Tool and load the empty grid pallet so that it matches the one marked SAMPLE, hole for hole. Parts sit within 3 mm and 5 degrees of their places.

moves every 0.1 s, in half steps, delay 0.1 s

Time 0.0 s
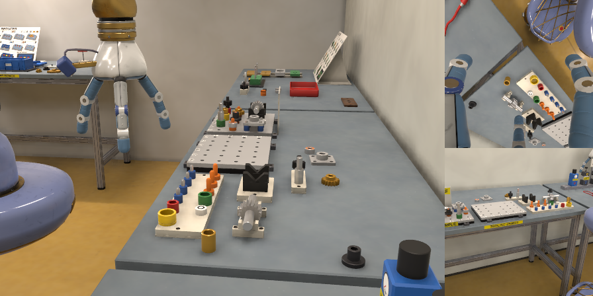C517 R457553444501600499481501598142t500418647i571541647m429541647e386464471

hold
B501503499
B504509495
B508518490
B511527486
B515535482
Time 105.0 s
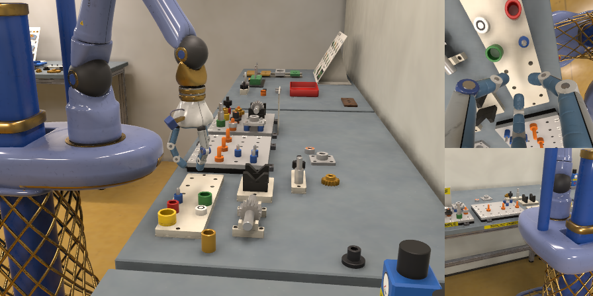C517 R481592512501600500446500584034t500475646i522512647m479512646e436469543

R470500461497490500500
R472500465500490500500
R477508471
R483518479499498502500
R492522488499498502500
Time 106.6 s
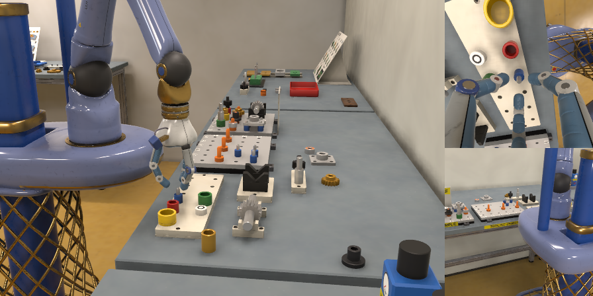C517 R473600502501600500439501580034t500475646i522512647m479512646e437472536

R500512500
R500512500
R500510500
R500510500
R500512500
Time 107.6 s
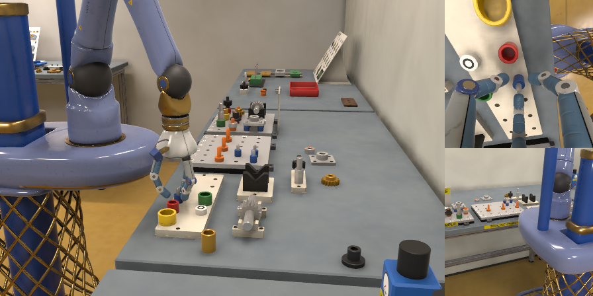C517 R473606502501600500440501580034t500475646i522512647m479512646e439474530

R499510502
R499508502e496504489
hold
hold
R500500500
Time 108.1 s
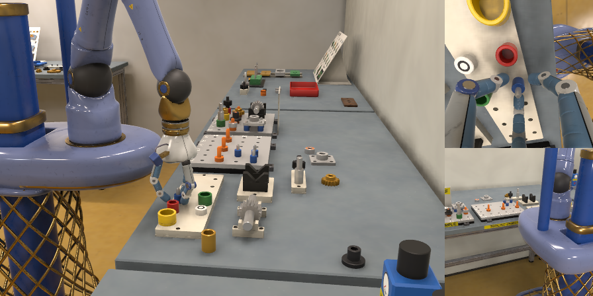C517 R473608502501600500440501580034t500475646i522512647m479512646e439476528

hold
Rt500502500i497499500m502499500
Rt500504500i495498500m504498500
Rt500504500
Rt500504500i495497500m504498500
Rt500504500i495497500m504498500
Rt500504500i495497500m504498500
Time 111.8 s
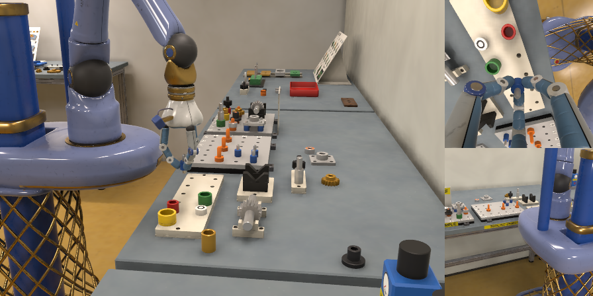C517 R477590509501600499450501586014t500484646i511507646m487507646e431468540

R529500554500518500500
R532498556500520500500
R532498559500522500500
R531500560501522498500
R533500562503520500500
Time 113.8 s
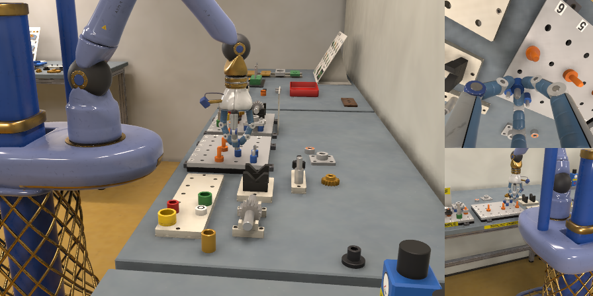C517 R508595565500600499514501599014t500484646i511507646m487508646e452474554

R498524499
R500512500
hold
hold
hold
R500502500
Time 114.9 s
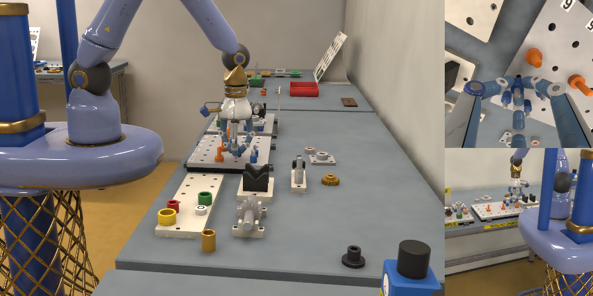C517 R508601565501600499514501599014t500483646i511507646m487507646e456476553

R500506500
R499504502
hold
R498502499
hold
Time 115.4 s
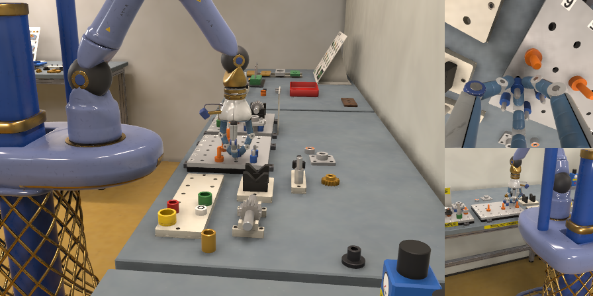C517 R507602566501600498514501599014t500483646i511507646m487507646e457476554

R500500500
hold
R500500500
R501504498
R500506500
R500508503
R500508503
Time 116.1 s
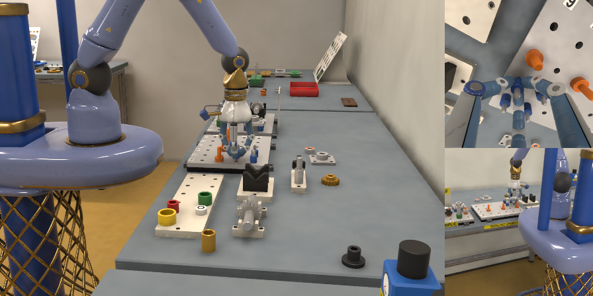C517 R507603566501600498514501599014t500483646i511507646m487507646e458477554

R502510501
R500508500
R500506500
R500506500
R500504500
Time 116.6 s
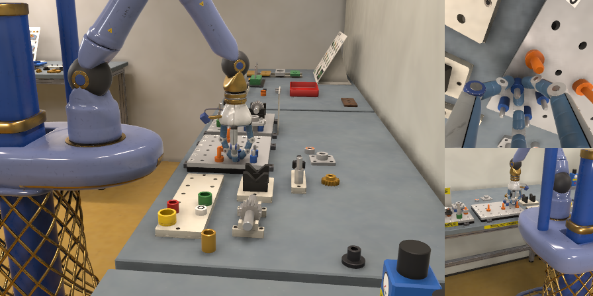C517 R508605566501600498514501599014t500483646i511507646m487507646e459478554

R500502500
Rt500513494i486492492m515490491
Rt500512494i487492492m514491492
Rt500514493i485491491m515490490
Rt500511495i488493493m513492493
Rt500504498i496498498m504497498
Rt500499500i501500500m499500500
Rt500499500i501501500m499501500
Rt500498500i502501500m499501500
Rt500498500i502501500m498501500
Rt500496500i503502500m497502500
hold
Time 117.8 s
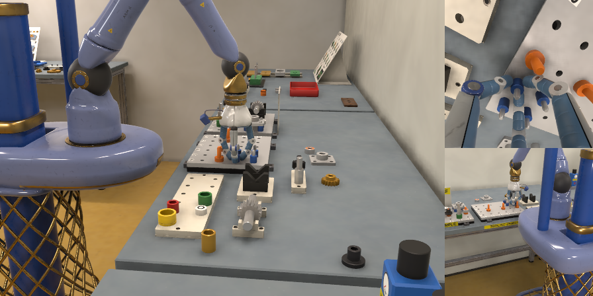C517 R508606566501600498514501599019t500480646i514508646m485509646e460478554

Rt500499500i505503500m497502500
hold
hold
Rt500500501
hold
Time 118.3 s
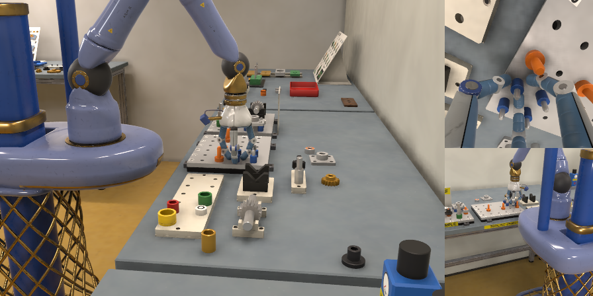C517 R508606566501600498514501599028t500478646i519511646m481511646e460478554

Rt500499500
hold
R500498500
R500490500
R499480502
R499470502
R500462503t500497500i503502500m497502500
R500456500t500491500i508505500m492505500
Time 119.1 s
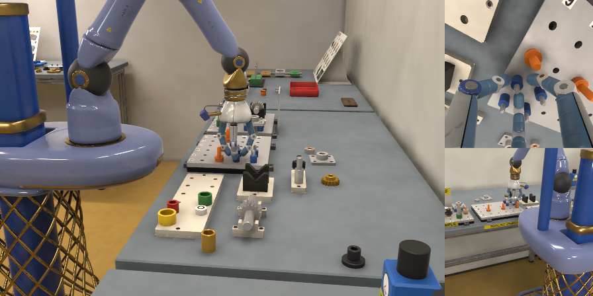C517 R508602566501600498514501599029t500477646i519511646m481511646e457476554

R502454491
R507466472i506503500
R513480452
R516490438
R515496436m499500500
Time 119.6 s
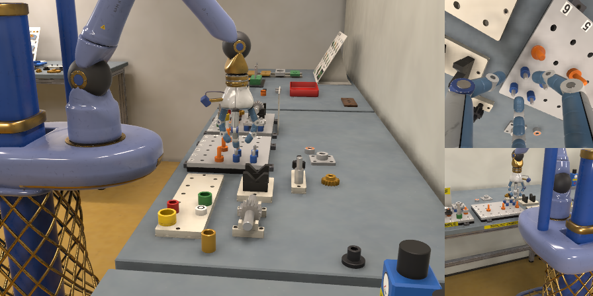C517 R509592561501600498514501599047t500469646i527516646m473516646e451473552

R515500436
R517500434
R517500437500500500500
R518500438
R514500440
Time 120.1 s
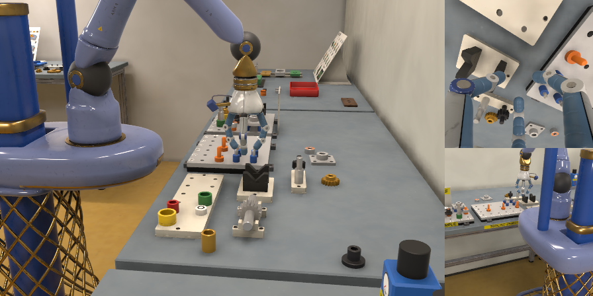C517 R514592543501600499514501599047t500468646i528516646m472516646e453475545

R513500442
R511500445
R510500449
R509502456
R509504463
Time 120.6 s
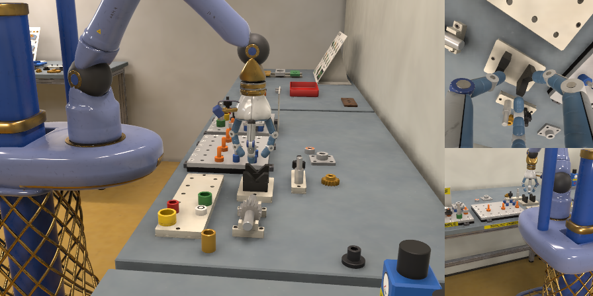C517 R517592528501600499514501599047t500468646i528516646m472516646e455478538

R507510475500500500500
R504516488
R502512494
hold
hold
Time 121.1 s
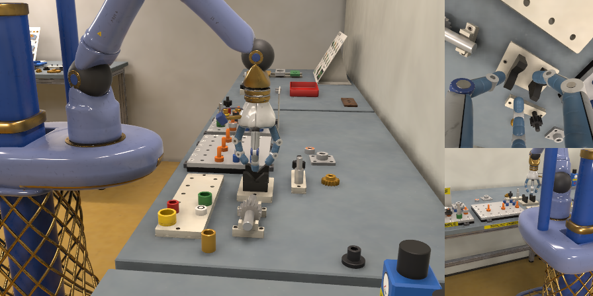C517 R519595522501600499514501599047t500468646i528516646m472516646e457481535

hold
hold
R499506502
R497510500
R498512499
R498510499
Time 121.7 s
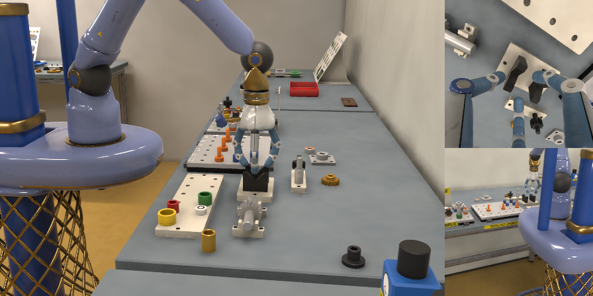C517 R518596522501600499514501599047t500468646i528516646m472516646e458481535

R498510499
R498510499
R500510500
R500510503
R499510502
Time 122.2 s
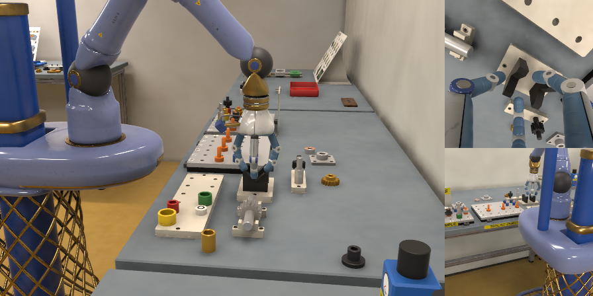C517 R518599522501600499514501599047t500468646i528516646m472516646e459483534

R500510500
R500510500
R500510500
R500512500
R500512500
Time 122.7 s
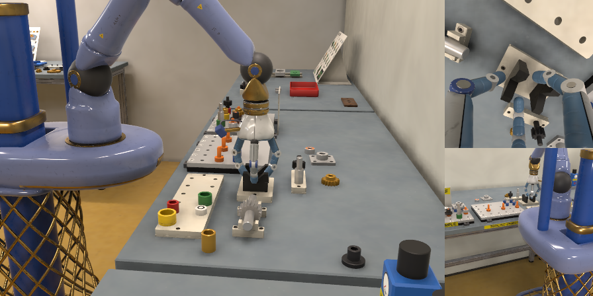C517 R518602522501600499514501599047t500468646i528516646m472516646e460484533

R500512500
R500510500
R500510500
R500510500
R500512500
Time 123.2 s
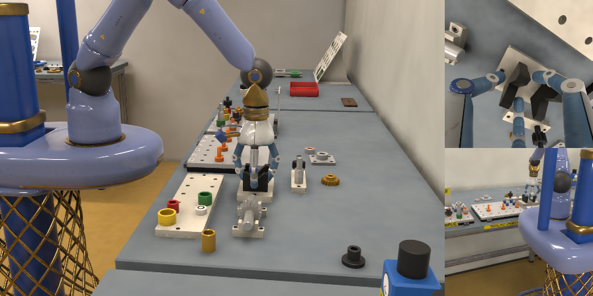C517 R518605522501600499514501599047t500468646i528516646m472516646e462485533

hold
hold
hold
Rt500504500i496498500m503498500
Rm504498500
Rt500504500i496498500
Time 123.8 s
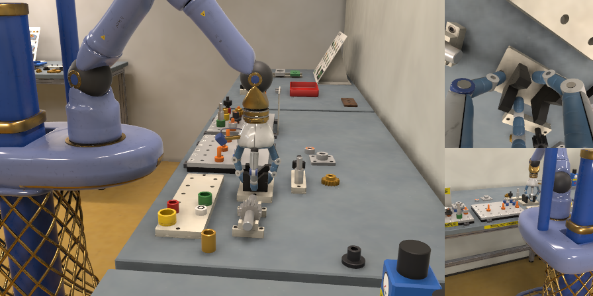C517 R518607522501600499514501599044t500470646i526515646m473515646e462486533

Rt500504500i496498500m504498500
Rt500504500i496498500m504498500
Rt500504500i496498500m504498500
Rt500504500i496498500m504498500
Rt500504500i496497500m504498500
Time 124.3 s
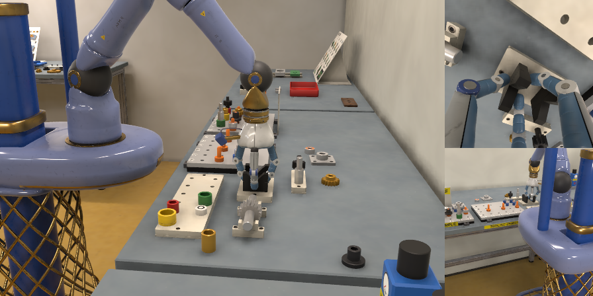C517 R518607522501600499514501599032t500476646i520512646m479512646e462486533

Rt500504500i496497500m504498500
Rt500499500i496497500m504498500
Ri496498500m504498500
Ri495497500m504498500
Ri495497500m504498500
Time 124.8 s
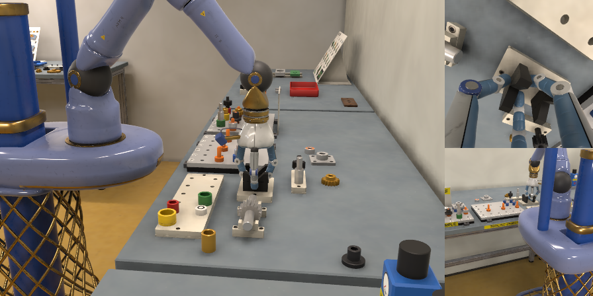C517 R518607522501600499514501599023t500477646i515509647m485509646e462486533

Ri495497500m504497500
Ri495497500m504497500
Ri499500499m504497500
Rm505497500
Ri501500499m505497500
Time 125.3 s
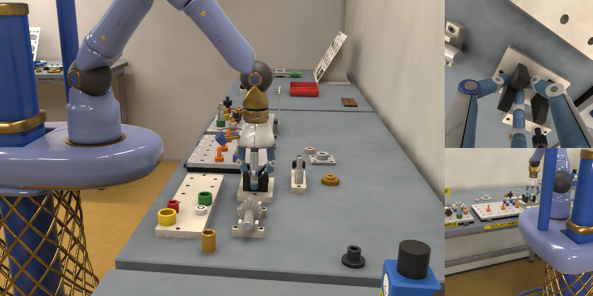C517 R518607522501600499514501599017t500476647i511507647m489506647e462486533

Rm505497499
hold
Rt500507498i492495496m509494494
Rt500514494i484490490m517489488
Rt500520490i477487483m523485481
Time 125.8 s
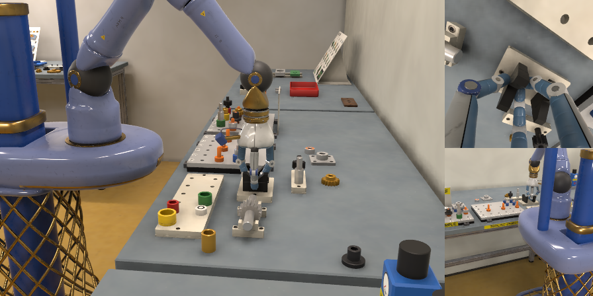C517 R518607522501600499514501599011t500477647i509506645m494505646e462486533

Ri481488486m521486483
R499500502t500519491i481488486
hold
Rm520486484
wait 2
R500498500
R498496499
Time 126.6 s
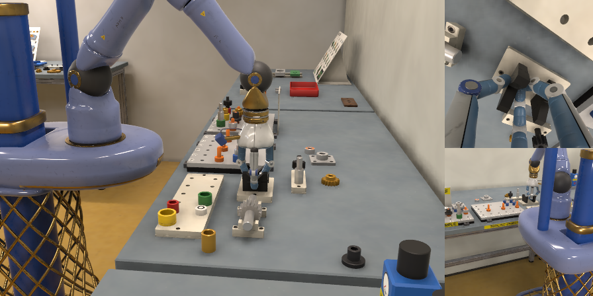C517 R518607522501600499514501599008t500478646i506505644m495505645e462486533

R498492499
R498488499
R498488499
R500488500
R501488498
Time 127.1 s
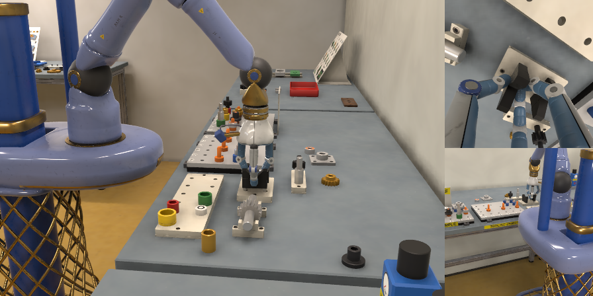C517 R518604522501600499514501599008t500478646i506505644m496505645e461485533

R501488498
R500488500
hold
R500496500
hold
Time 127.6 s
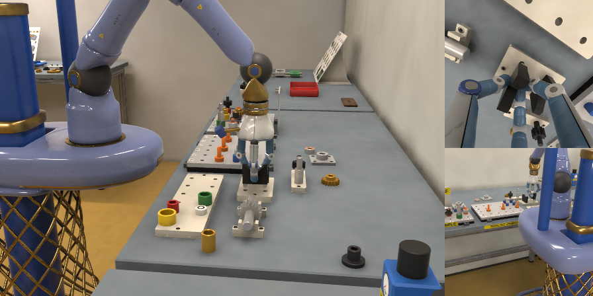C517 R518602522501600499514501599008t500478646i506505644m496505645e460484533

Rt500519491m519485484
hold
R500496500
R500488500
R500478500
R499472502
R498470503
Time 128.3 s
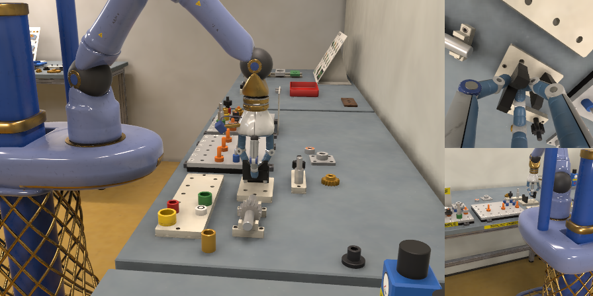C517 R518599522501600499514501599008t500478646i506505644m495505645e459483534

R499466502
R499464504
R501464518
R502472532
R504486544
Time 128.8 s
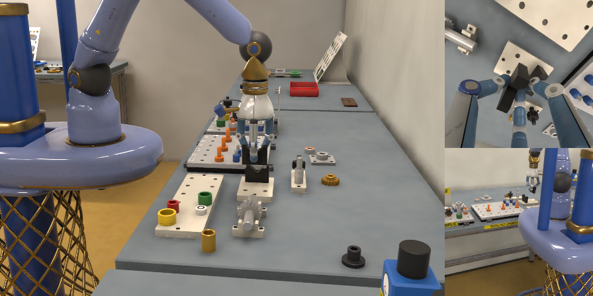C517 R518590525501600499514501599008t500478646i506505644m495505645e455479537

R504496549
R503500554
R502500558
R503498561
R502498565
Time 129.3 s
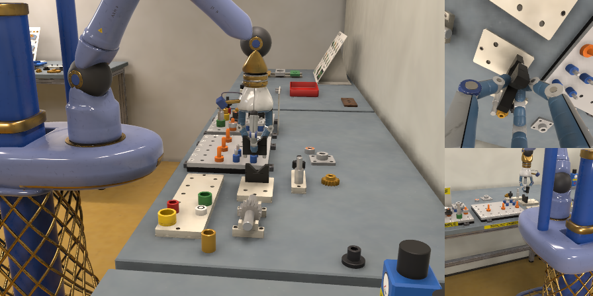C517 R519589539501600499514501599008t500478646i506505644m495505645e454477543

R501498567
R501498570m518485485
R501500572
R501500572
R503502571
